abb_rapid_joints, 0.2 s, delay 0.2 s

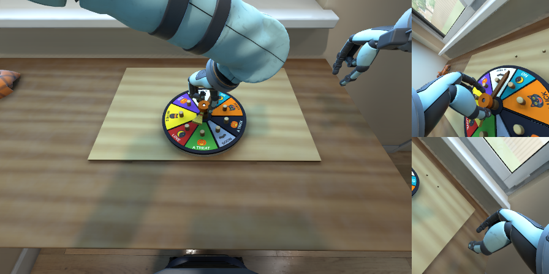R joints 137 95 -104 116 -117 73 -147, 579 -293 923, 0 1 -100, 100 1 0, 14, tips 13 21 105, 13 58 106, 5 37 62. L joints 149 24 -118 89 136 -99 165, 562 4 852, 0 0 -100, -58 -81 0, 19, tips 6 -17 105, 19 -60 105, 6 -37 60. Torso joints 83. Base. Head 0 35. Camera 269 -2 1155, 54 0 -84, 0 -100 0
T_ROB_R: MoveAbsJ [137.1,95.3,-103.9,116.2,-117.3,72.8,-147.5], vmax, fine, tool0;
T_ROB_R: g_MoveTo 13.5;
T_ROB_R: Set_thumb [12.9,21.0,104.7];
T_ROB_R: Set_index [13.2,57.6,106.0];
T_ROB_R: Set_middle [5.1,36.7,62.2];
T_ROB_L: MoveAbsJ [149.1,24.0,-118.1,88.8,136.3,-98.5,164.9], vmax, fine, tool0;
T_ROB_L: g_MoveTo 19.1;
T_ROB_L: Set_thumb [6.0,-16.9,105.0];
T_ROB_L: Set_index [18.7,-59.8,105.3];
T_ROB_L: Set_middle [5.8,-37.4,59.8];
Set_torso [82.9];
Set_base [0.0,0.0,0.0];
Set_head [0.1,35.5];

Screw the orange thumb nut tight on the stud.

T_ROB_R: g_MoveTo 13.7;
T_ROB_R: Set_thumb [13.0,20.8,104.7];
T_ROB_R: Set_index [13.2,57.7,105.9];
T_ROB_R: Set_middle [4.7,37.0,61.5];
T_ROB_L: g_MoveTo 0.2;
T_ROB_L: Set_thumb [11.5,-30.7,102.6];
T_ROB_L: Set_index [14.3,-45.2,102.9];
T_ROB_L: Set_middle [5.8,-37.4,59.1];
